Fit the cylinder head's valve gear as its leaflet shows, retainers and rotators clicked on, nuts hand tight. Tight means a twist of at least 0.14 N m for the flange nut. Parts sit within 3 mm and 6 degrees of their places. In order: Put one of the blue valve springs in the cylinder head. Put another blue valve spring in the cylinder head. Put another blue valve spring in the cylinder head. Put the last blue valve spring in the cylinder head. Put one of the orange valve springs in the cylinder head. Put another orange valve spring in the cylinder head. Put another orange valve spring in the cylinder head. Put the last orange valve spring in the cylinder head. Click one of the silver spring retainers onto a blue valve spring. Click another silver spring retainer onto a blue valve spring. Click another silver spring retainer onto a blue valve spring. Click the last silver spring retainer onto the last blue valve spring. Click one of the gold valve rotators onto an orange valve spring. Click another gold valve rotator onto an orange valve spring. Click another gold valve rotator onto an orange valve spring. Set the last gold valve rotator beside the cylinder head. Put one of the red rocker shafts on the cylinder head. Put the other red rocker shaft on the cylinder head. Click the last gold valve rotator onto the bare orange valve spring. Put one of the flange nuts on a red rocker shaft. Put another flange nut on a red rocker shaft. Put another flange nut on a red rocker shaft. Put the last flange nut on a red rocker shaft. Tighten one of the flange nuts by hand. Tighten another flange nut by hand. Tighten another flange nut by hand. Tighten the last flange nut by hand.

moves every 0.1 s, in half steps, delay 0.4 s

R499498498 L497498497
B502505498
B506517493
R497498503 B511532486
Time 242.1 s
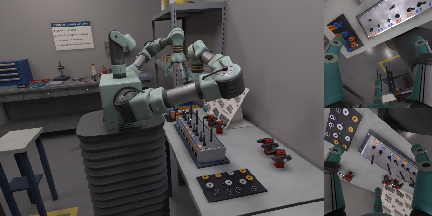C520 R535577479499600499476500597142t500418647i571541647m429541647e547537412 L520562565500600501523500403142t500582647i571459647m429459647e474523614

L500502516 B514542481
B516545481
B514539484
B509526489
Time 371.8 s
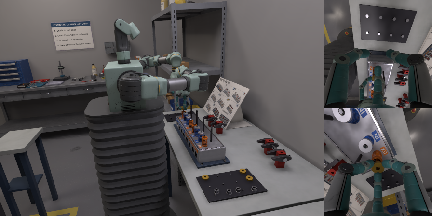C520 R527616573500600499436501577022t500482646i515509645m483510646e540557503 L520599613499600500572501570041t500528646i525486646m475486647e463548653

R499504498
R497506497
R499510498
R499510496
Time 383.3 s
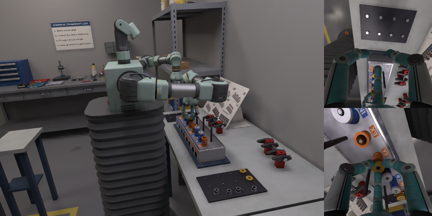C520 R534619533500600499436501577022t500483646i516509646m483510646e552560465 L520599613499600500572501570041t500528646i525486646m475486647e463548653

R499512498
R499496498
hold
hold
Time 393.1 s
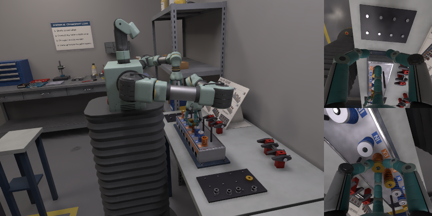C520 R536621517500600499436501577022t500482646i517509646m484510646e552561449 L520599613500600500572500570041t500528646i525486646m475486647e463548653

R499498498
hold
Rt500510495i486494493m515491492
Rt500503499i496498498m504497498
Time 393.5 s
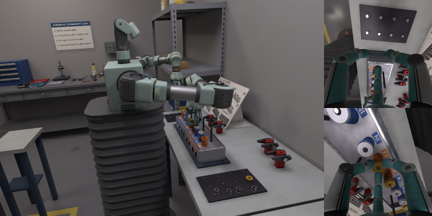C520 R536620517500600499436501577022t500482646i517509646m484510646e552561449 L520599613499600500572501570041t500528646i525486646m475486647e463548653

R499492498t500499500i501500500m499500500
R499472498t500498500i502501500m498501500
R498450488t500497500i502501500m498502500
R500438456t500496500i503502500m497502500
R503444419t500495500i504503500m496502500
R507462387t500494500i504503500m496502500
R511480373m497501500
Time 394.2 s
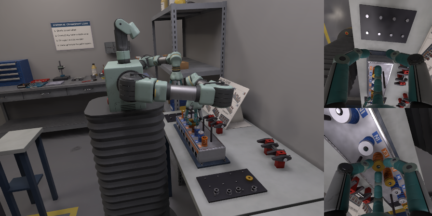C520 R537617517500600499436500577027t500480646i519511646m482512646e552558449 L521599613499600500572501570041t500528646i525486646m475486647e463548653

R513496366
R516502367
R526504369m499500500
R537508373
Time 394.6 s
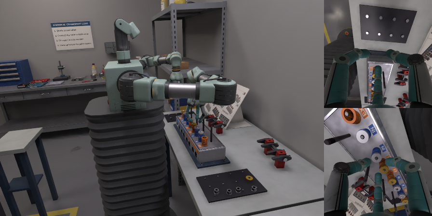C520 R538609500500600500436500577038t500473646i523514646m477514646e549552431 L520599613500600500572501570041t500528646i525486646m475486647e463547653

R552516381
R563528392
R577534399
R585538405
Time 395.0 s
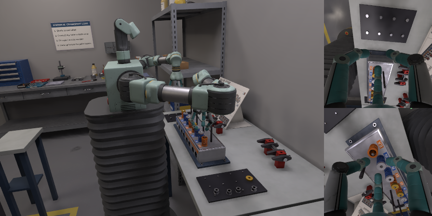C520 R543610477500600500436500577040t500472646i524514646m476514646e538551407 L520599613500600500572501570041t500528646i525486646m475486647e463548653

R587540408
R584546411
R581556416
R578564422
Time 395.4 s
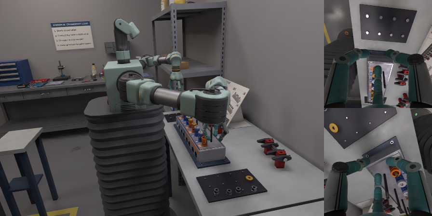C520 R556616458499600500436500577040t500472646i524514646m476514646e528552394 L520599613500600500572501570041t500528646i525486646m475486647e463548653

R573574428
R567576433
R552566446
R536546462
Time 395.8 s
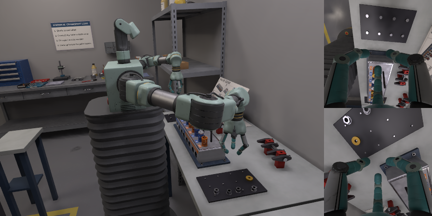C520 R572626443499600500436500577040t500472646i524514646m476514646e525556391 L520599613499600500572501570041t500528646i525486646m475486647e463548653

R517522480
R505506493
hold
hold
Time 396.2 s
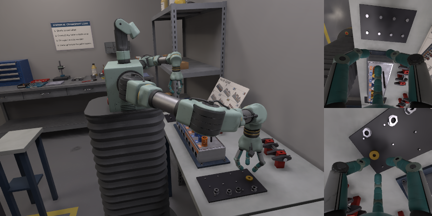C520 R582638433499600499436500577040t500472646i524514646m476514646e526561393 L521599613499600500572501570041t500528646i525486646m475486647e463548653

hold
R497516500i499500500m501500500
R496532501t500503499i495497498m505497498
R496546501t500499500i501500500m499500500e507518512
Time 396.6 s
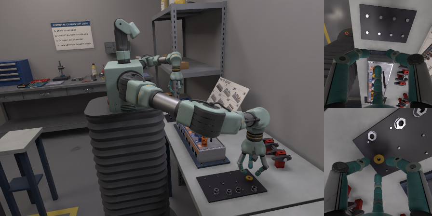C520 R583639432500600499436500577040t500472646i524514646m476514646e526562393 L520599613500600500572500570041t500528646i525486646m475486647e463548653

R496544501t500503500i497498499m503498499
R497532500t500501501i500500501m500500501
R497516500t500510501i492495501m508495501
Rt500503499i497498499m503498499
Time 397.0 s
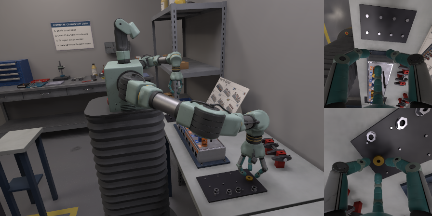C520 R583644432500600499436500577035t500474646i522513645m478513645e527564394 L520599613499600500572501570041t500528646i525486646m475486647e463548653

Rt500510496i487493495m513493495
Rt500514494i482490491m518490491
Rm517491492
hold
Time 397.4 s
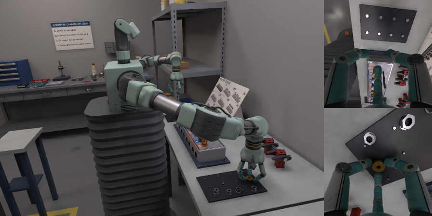C520 R583649432500600499436500577026t500479647i518510646m482510646e527565395 L520599613499600500572501570041t500528646i525486646m475486647e463548653

Rt500513494i483491491m517490491
Rm517490490
R497494500i483490490m518489490
R497490500t500514493i482490490
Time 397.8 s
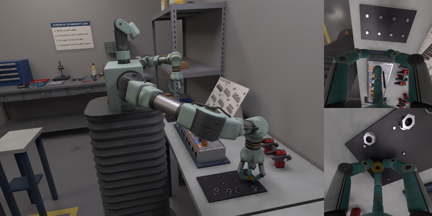C520 R583649432500600499436500577022t500481646i516509646m483510646e527566395 L520599613499600500572501570041t500528646i525486646m475486647e463548653

R497484500
R497466500
R494446502
R480420514
R459408529
R435412550
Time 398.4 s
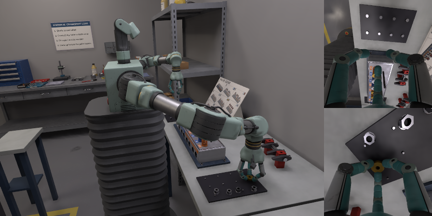C520 R583647432500600499436500577022t500481646i516509646m483509646e527564394 L520599613499600500572501570041t500528646i525486646m475486647e463548653

R418424567
R405434577
R405438580
R405440580
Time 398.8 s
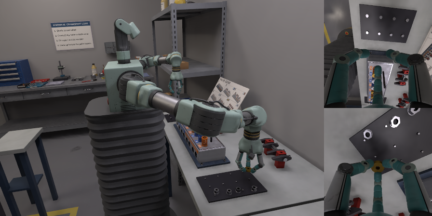C520 R578634435500600499436501577022t500481646i516509646m483509646e525558391 L521599613499600500572501570041t500528646i525486646m475486647e463548653

R408442580
R410442583
R417446588
R437460600e563488572
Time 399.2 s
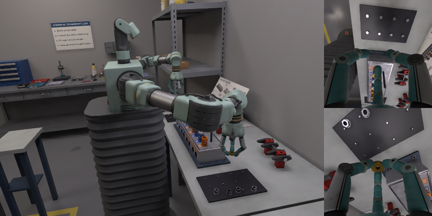C520 R562622449501600499436501577022t500481646i516509646m483509646e524554390 L520599613499600500572501570041t500528646i525486646m475486647e463548653

R458480606e572494589
R481508586e558510579
R491530555m519489489
R498528523
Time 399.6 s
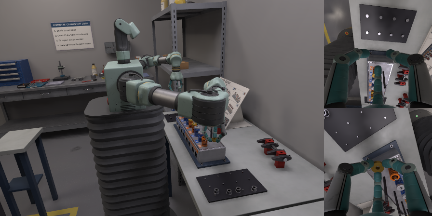C520 R547612464501600499436501577022t500481646i516509645m483509646e531551397 L520599613499600500572501570041t500528646i525486646m475486647e463548653

hold
hold
hold
hold
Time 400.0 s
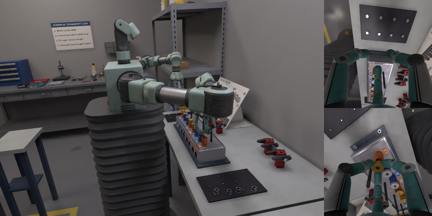C520 R543614478500600499436501577022t500481646i516509645m483509646e539554408 L521599613499600500572501570041t500528646i525486646m475486647e463548653

hold
R497498500
R496500498
R495502497
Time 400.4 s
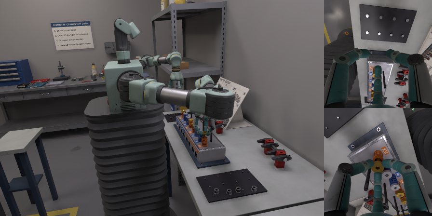C520 R543615478500600499436501577022t500481646i516509645m483509646e539554408 L520599613500600500572500570041t500528646i525486646m475486647e463548653

R495504497
R496506498
R497508500
R499510498
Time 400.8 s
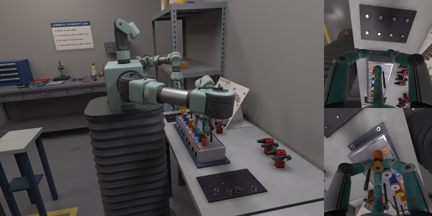C520 R543616478500600499436501577022t500481646i516509645m483509646e539554408 L520599613499600500572501570041t500528646i525486646m475486647e463548653

R499510498
R499512498
R497512500
R497512500
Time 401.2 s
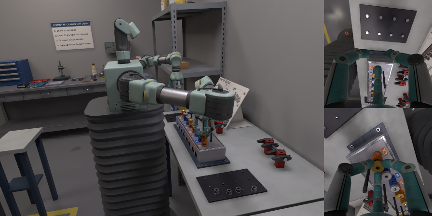C520 R543617478500600499436501577022t500481646i516509645m483509646e539555408 L520599613499600500572501570041t500528646i525486646m475486647e463548653

R497512500
R497512500
R499512498
R499498498
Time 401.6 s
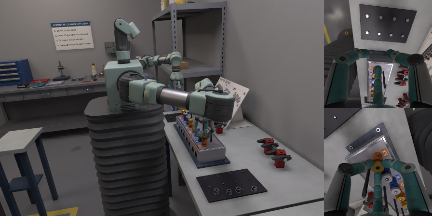C520 R543620478500600499436501577022t500481646i516509645m483509646e539557408 L520599613499600500572501570041t500528646i525486646m475486647e463548653

hold
hold
Ri482492490m518488489
R497498500
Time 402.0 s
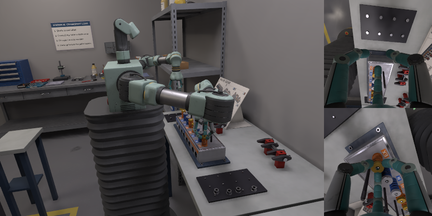C520 R543621478500600499436501577022t500481646i516508645m484509645e539558408 L520599613500600500572500570041t500528646i525486646m475486647e463548653

hold
hold
R497482500
R496458501
R498422504
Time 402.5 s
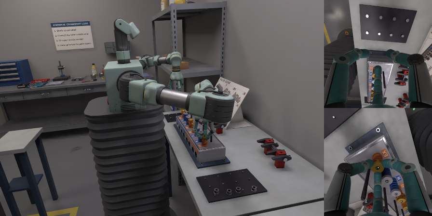C520 R543620478500600499436501577022t500481646i516509645m483509645e539557408 L520599613499600500572501570041t500528646i525486646m475486647e463548653

R502396509
R512404537500500497500
R526430572500498497500
R540464600502498496500
R549484611502498496500
